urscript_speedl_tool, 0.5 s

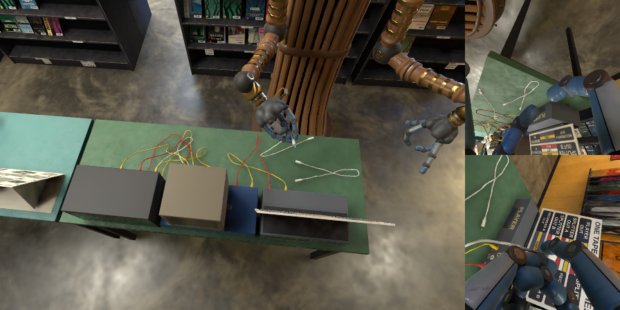R 206 969 513, 65 45 -61, -31 -58 -75, 0, tips 0 16 156, 10 0 179, 0 -24 111, -10 0 179. L 740 1096 529, -43 88 -18, 88 36 -31, 25, tips 0 22 163, 143 0 160, 0 -23 163, -146 0 158. Base. Camera 2061, -2 91 41, 100 3 0

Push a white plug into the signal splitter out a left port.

speedl(in_tool([-0.004, 0.001, -0.003, 0.00, 0.00, 0.00]), a=5) # right
rq_move(255) # right
set_thumb([0.000, 0.000, 0.000]) # right
set_index([0.000, 0.000, 0.000]) # right
set_middle([0.000, 0.000, 0.000]) # right
set_ring([0.000, 0.000, 0.000]) # right
speedl(in_tool([-0.001, -0.005, 0.000, 0.00, 0.00, 0.00]), a=5) # left
rq_move(222) # left
set_thumb([0.000, 0.000, 0.000]) # left
set_index([0.000, 0.000, 0.000]) # left
set_middle([0.000, 0.000, 0.000]) # left
set_ring([0.000, 0.000, 0.000]) # left
set_base([0.000, -0.206, 0.000])
